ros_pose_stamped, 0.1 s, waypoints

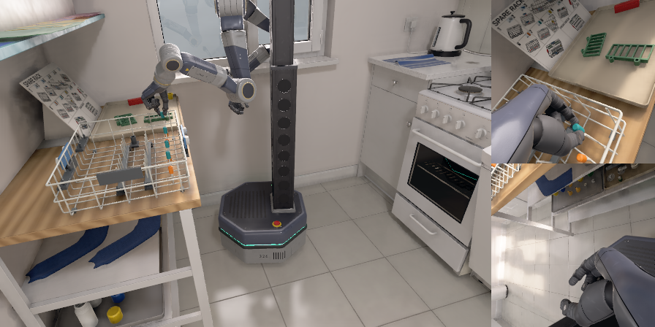R 68 -3 828, -60 77 -22, 67 33 -67, 12, tips 15 27 124, 15 66 125, 7 43 74, -10 41 66, -21 39 60. L 360 334 953, -5 -13 -99, -94 33 0, 1, tips 15 -35 125, 16 -59 126, 6 -44 68, -10 -42 60, -21 -40 55. Base. Camera -1 1399 1328, 5 -87 -50, -100 -2 -6
right_pose: {position: {x: 0.0682, y: -0.0026, z: 0.8280}, orientation: {x: -0.578, y: -0.527, z: -0.048, w: 0.621}}
right_gripper: {position: 0.0125}
right_thumb: {thumb_x: 0.0148, thumb_y: 0.0273, thumb_z: 0.1240}
right_index: {index_x: 0.0153, index_y: 0.0662, index_z: 0.1255}
right_middle: {middle_x: 0.0067, middle_y: 0.0433, middle_z: 0.0743}
right_ring: {ring_x: -0.0099, ring_y: 0.0405, ring_z: 0.0658}
right_little: {little_x: -0.0209, little_y: 0.0392, little_z: 0.0596}
left_pose: {position: {x: 0.3599, y: 0.3345, z: 0.9529}, orientation: {x: 0.575, y: -0.815, z: 0.040, w: 0.058}}
left_gripper: {position: 0.0015}
left_thumb: {thumb_x: 0.0155, thumb_y: -0.0351, thumb_z: 0.1246}
left_index: {index_x: 0.0156, index_y: -0.0591, index_z: 0.1259}
left_middle: {middle_x: 0.0063, middle_y: -0.0439, middle_z: 0.0680}
left_ring: {ring_x: -0.0098, ring_y: -0.0417, ring_z: 0.0601}
left_little: {little_x: -0.0213, little_y: -0.0402, little_z: 0.0546}
base: {forward: 0.0000, left: 0.0000, turn_left: 0.000}

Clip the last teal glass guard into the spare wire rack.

right_pose: {position: {x: 0.0681, y: -0.0027, z: 0.8280}, orientation: {x: -0.577, y: -0.531, z: -0.047, w: 0.619}}
right_gripper: {position: 0.0124}
right_thumb: {thumb_x: 0.0148, thumb_y: 0.0265, thumb_z: 0.1250}
right_index: {index_x: 0.0146, index_y: 0.0654, index_z: 0.1255}
right_middle: {middle_x: 0.0066, middle_y: 0.0434, middle_z: 0.0744}
right_little: {little_x: -0.0209, little_y: 0.0395, little_z: 0.0599}
left_pose: {position: {x: 0.3590, y: 0.3354, z: 0.9484}, orientation: {x: 0.576, y: -0.815, z: 0.040, w: 0.058}}
left_gripper: {position: 0.0000}
left_thumb: {thumb_x: 0.0160, thumb_y: -0.0392, thumb_z: 0.1235}
left_index: {index_x: 0.0162, index_y: -0.0542, index_z: 0.1246}
left_middle: {middle_x: 0.0062, middle_y: -0.0440, middle_z: 0.0673}
left_little: {little_x: -0.0211, little_y: -0.0401, little_z: 0.0547}
base: {forward: 0.0000, left: 0.0007, turn_left: 0.000}
